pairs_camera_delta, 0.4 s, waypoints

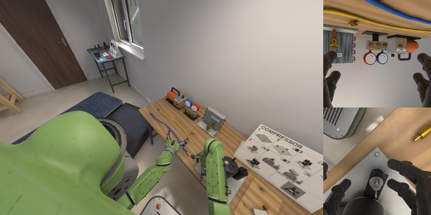R 262 383 714, 0 72 69, 5 -69 72, 90, tips 18 -82 141, 18 24 147, -18 24 146, -18 -54 150. L 119 214 791, 44 -36 82, -89 -31 34, 126, tips 18 71 147, 18 -71 147, -18 -71 147, -18 71 146. Base. Camera 825, 0 -72 -69

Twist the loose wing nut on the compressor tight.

R: position x=-2 y=-2 z=+3 rotation rx=-0.1 ry=-2.5 rz=-2.4 grip=+10 thumb thumb_x=+0 thumb_y=-11 thumb_z=-5 index index_x=+0 index_y=+0 index_z=+0 middle middle_x=+0 middle_y=+1 middle_z=+0 ring ring_x=+0 ring_y=-11 ring_z=-3 | L: position x=+0 y=+0 z=+0 grip=-1 thumb thumb_x=+0 thumb_y=+0 thumb_z=+0 index index_x=+0 index_y=+0 index_z=+0 middle middle_x=+0 middle_y=+0 middle_z=+0 ring ring_x=+0 ring_y=+0 ring_z=+0 | base forward=+0 left=+0 turn_left=+0.0
